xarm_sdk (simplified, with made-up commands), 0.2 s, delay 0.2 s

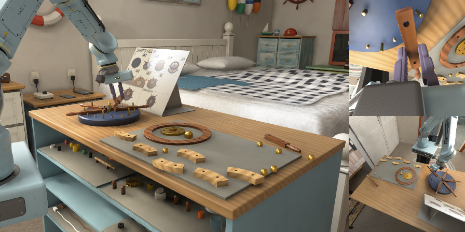R 512 319 105, 17 -10 -98, 84 -50 20, 17. Base. Camera 95 -767 332, 51 82 -25, 85 -53 1
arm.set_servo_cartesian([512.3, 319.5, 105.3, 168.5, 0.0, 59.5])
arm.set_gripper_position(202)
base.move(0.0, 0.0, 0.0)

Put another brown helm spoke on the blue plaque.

arm.set_servo_cartesian([471.3, 356.5, 87.3, 168.7, 0.3, 56.1])
arm.set_gripper_position(0)
base.move(0.1, 0.0, 0.0)
